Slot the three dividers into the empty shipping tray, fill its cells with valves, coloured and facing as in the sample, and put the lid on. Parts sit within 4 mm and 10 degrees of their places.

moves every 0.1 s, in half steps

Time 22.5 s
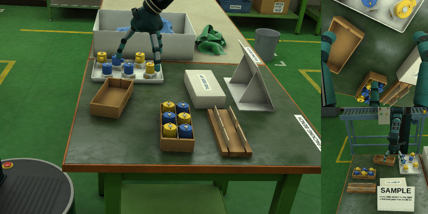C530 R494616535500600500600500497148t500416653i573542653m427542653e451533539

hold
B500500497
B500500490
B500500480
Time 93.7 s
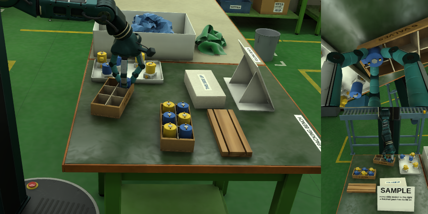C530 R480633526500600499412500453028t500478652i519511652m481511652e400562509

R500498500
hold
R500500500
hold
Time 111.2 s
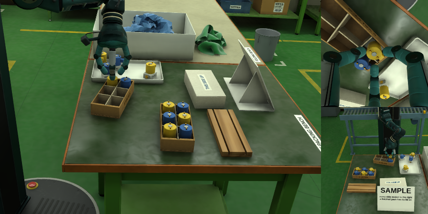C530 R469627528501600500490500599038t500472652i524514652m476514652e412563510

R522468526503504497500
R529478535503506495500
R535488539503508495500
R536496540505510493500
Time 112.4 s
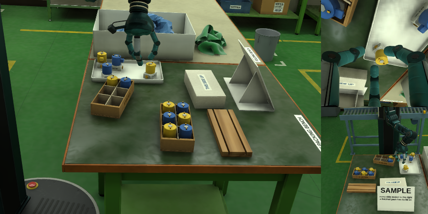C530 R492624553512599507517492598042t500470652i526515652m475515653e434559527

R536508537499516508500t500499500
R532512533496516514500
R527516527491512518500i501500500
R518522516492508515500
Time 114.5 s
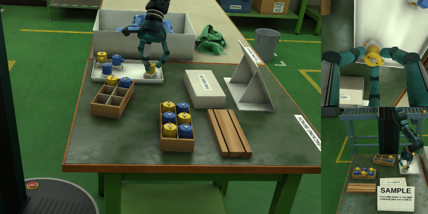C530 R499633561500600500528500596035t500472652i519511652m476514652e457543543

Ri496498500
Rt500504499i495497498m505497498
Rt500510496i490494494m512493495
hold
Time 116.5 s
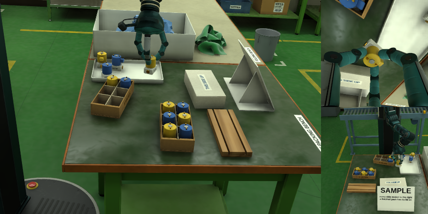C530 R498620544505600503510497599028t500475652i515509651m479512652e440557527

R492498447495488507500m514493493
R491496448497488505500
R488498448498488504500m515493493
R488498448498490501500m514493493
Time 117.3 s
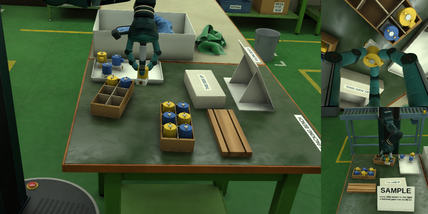C530 R492620521500600501494499600028t500475652i515509651m479512651e428561516

R468500459m515493493
R459500469m515494493
R452502477m515494493
R452504483m515494493
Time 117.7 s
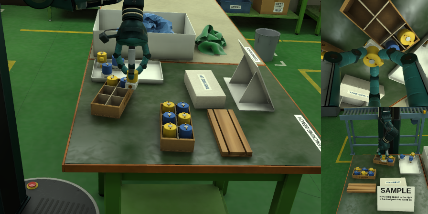C530 R483620514501600501493499600028t500475652i515509651m479512651e419563512

R456504487t500511495m515494493
R465504493m515494493
R481510495m515494493
R493514498m515494493
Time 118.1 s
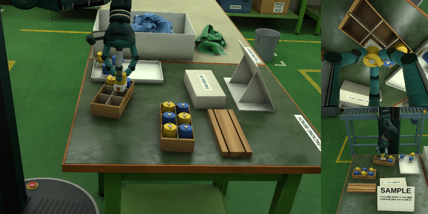C530 R476621512501600501493499600028t500475651i515509651m479512651e411563510

Rm515494494
Rm515494494
Rm515494493
R500500500m515494493
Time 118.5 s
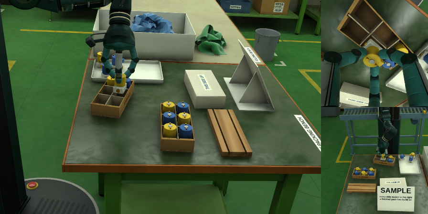C530 R476623512500600501493499600028t500475651i515509651m479512651e411563510

Rm515494493
R498502501m515494493
R500502503m515494493
R500504503m515494493
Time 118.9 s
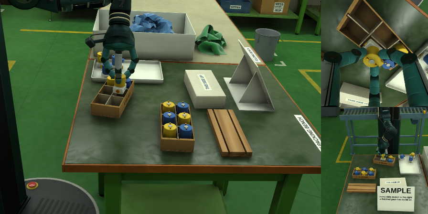C530 R476623512500600501493499600028t500475651i515509651m479512651e411563510

R500506500i488492494m516494493
R500508500i488492494m516494493
R500508500i488492494m516494493
R500510500i488492493m516495493
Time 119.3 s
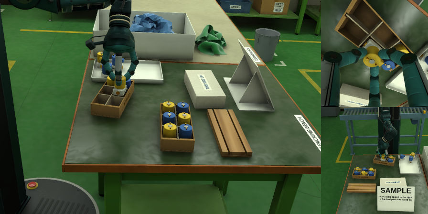C530 R476625512500600501493499600028t500475651i515509651m479512651e411563510

R502510499i488492493m516495493
R502510499i488492493m516495493
R500510500i488492493m516495493
R499510498i488492493m516495493
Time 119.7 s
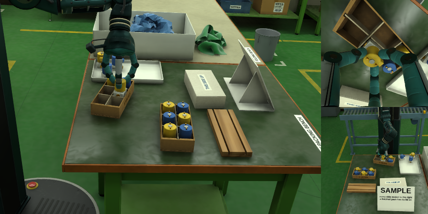C530 R476627512500600501493499600028t500475651i515509651m479512651e412563510

R499510498i488492493m516495493
R500510500i488492493m516495493
R501510502i488492493m516495493
R500510500i488492493m516495493
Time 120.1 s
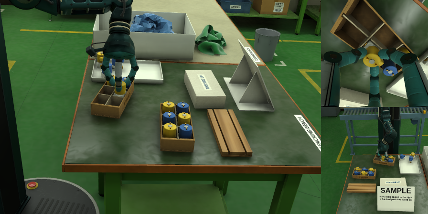C530 R476630512500600501493499600028t500475651i515509651m479512651e412563510

R500510500i488492493m516495493
R500510500i488492493m516495493
R500510500i488492493m516495493
R498510501i488492493m516495493
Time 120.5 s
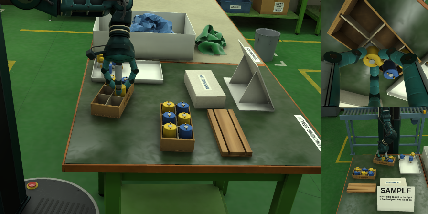C530 R476632512500600501493499600028t500475651i515509651m479512651e412563510

R500508500i488492493m516495493
R500504500i488492493m516495493
R500498500i488492493m515495493
Ri488492493m515495493
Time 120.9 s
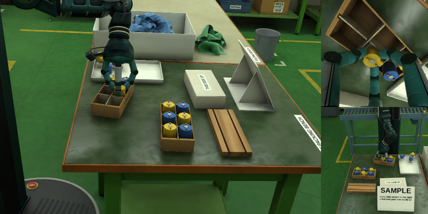C530 R476633512501600501493499600028t500475651i515509651m479512651e412563510

Ri488492493m516495493
R500500500t501511496i488492493m516495493
Rt501511496i488492493m516496493
Rt501511496i487492493m516496493
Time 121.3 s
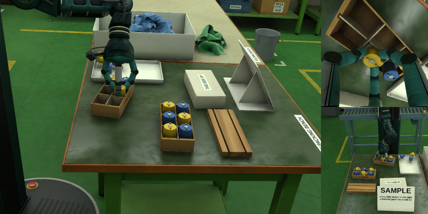C530 R476633512501600501493499600028t500475651i515509651m479512651e412563510

Rt500507497i492494496m510497496
Rt500502499i498499499m503499499
Rt500499500i501500500m499500500
Rt500499500i501501500m499501500
Rt500498500i501501500m499501500
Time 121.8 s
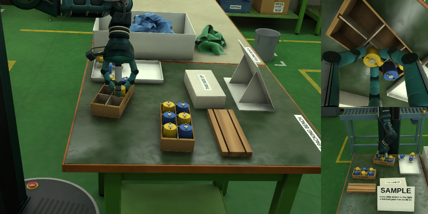C530 R476633512501600501493499600032t500473652i517510652m477513651e412563510

Rt500498500i502501500m498501500
Rt500497500i503502500m497502500
Rt500498500i504502500
Ri508504500
Rt500500501m498501501
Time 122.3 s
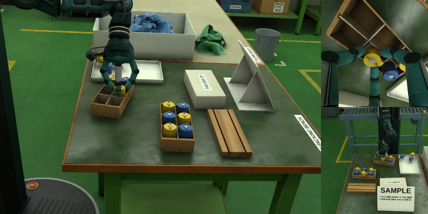C530 R476633512501600501493499600040t500470652i522512652m475515652e412563510

Rt500499501i505503501
hold
hold
R502492499
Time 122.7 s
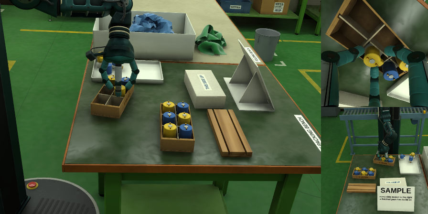C530 R476633512501600501493499600045t500469653i526515653m473515652e412563510

R503484497
R503474497
R500466500
R493464514500494500500
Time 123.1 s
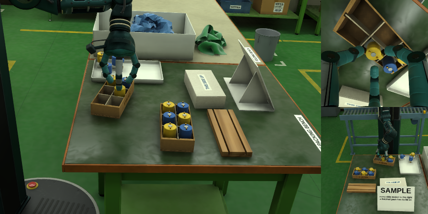C530 R476626512501600501493499600045t500469653i526515653m473515652e412563510

R485470528500488500500
R478482539498486501500
R476492546498484501500
R480498551500482500500
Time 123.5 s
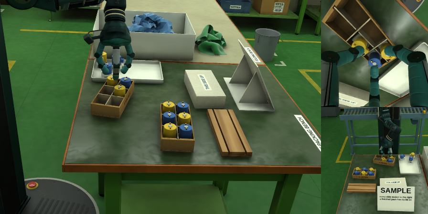C530 R471623521501600499481501598045t500469653i526515653m473515652e409563509

R482500551501480502500
R482502551501480502500
R484502552503482500500
R484500552503482500500
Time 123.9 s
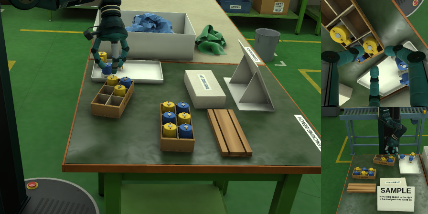C530 R468623532501600500467500595045t500469653i526515653m473515652e410563508

R482500551501482502500
R482502554500480500500
R484502552500480500500t500501500
R484504552501482502500
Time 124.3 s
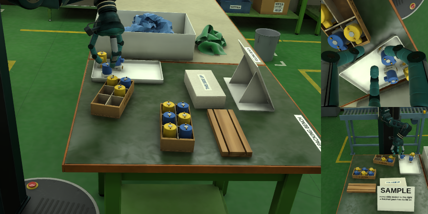C530 R464623543501600500454501589045t500469653i526515653m473515652e412563509

R484508552501482502500
R487514547501484502500
R488522536501486502500
R494528521
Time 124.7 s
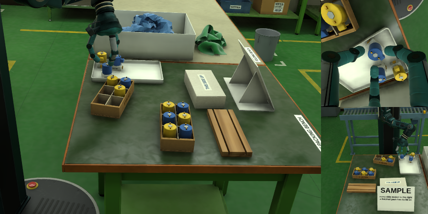C530 R461627553500600500444500583044t500470653i526515653m473515652e414563513

R498532507
R500528500
R500520500
R501510502
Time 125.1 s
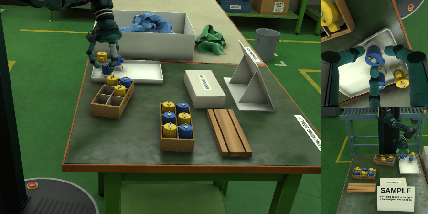C530 R461633553500600500444500583044t500470653i526515653m473515652e415563514

R500504500
R500500500
hold
Rt500502500i498499500m502499500
R502498499t500504499i495497499m504498499
R502496499t500502500i498499500m502499500
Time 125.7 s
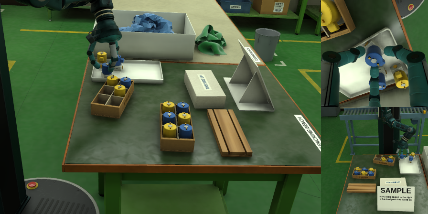C530 R461633553500600500444499583041t500472652i525514652m475515652e415563514

Rt500505500i496497500m504498500
Ri496498500
Rt500505500i496497500m504498500
Rt500505500i496497500m504498500
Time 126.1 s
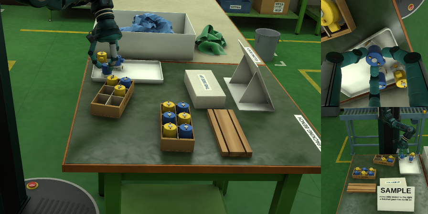C530 R461632553500600500444500583031t500477653i520512653m478513652e415563514

Rt500501500i499500500m501500500
Rt500505498i493496497m506496497
Rt500510495i487493493m513493494
Rt500513494i483490491m517490492
Rm516491492
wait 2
R500494500
R502486499
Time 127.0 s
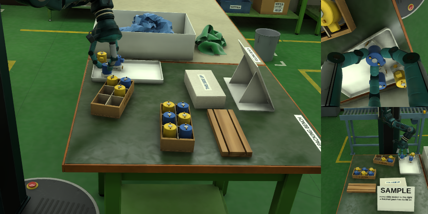C530 R461632553500600500444499583028t500478652i519511652m480512652e415563514

R502476499
R500470500
R498464494
R493462485500502500500
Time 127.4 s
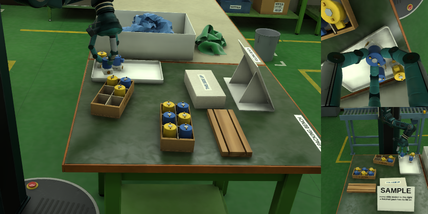C530 R461626552500600500444499583028t500478652i519511652m480512652e414563513

R490466475500506500500
R489474465499508498500
R491484458499510498500
R494492455500514500500
